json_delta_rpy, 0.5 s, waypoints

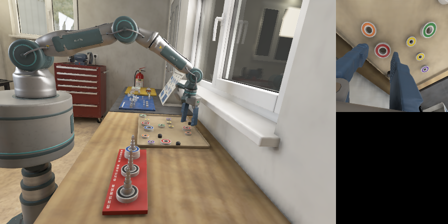R 697 -243 854, -3 10 -99, -25 96 10, 56. Base. Camera 116 -991 1156, 51 81 -27, 86 -51 9

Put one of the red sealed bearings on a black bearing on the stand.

{"arm": {"position": {"x": 1.1, "y": -0.1, "z": -6.9}, "rotation": {"roll": 0.0, "pitch": -0.8, "yaw": 0.0}}, "base": {"forward": 0.0, "left": -0.2, "turn_left": 0.0}}
